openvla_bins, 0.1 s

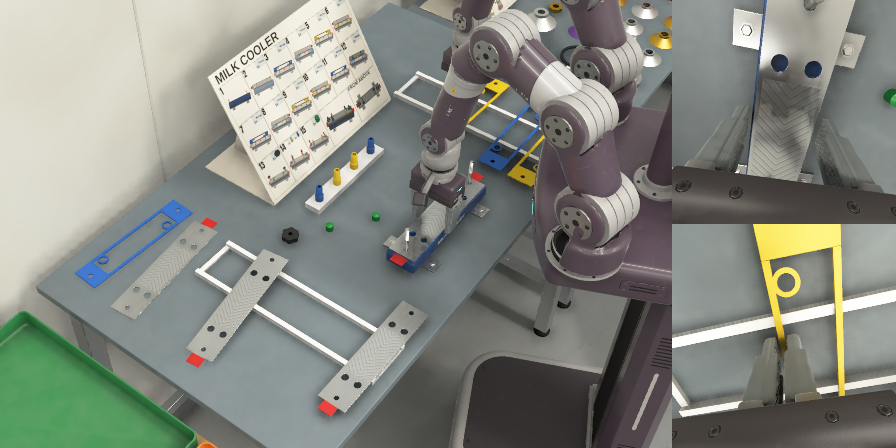R 284 -285 2207, 0 68 73, 78 46 -43, 9. L 194 -14 1923, 1 67 74, -80 -44 41, 66. Base. Camera 1445, 0 -68 -73

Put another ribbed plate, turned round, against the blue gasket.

128 128 128 128 128 128 0 128 128 128 128 128 128 197 128 128 128
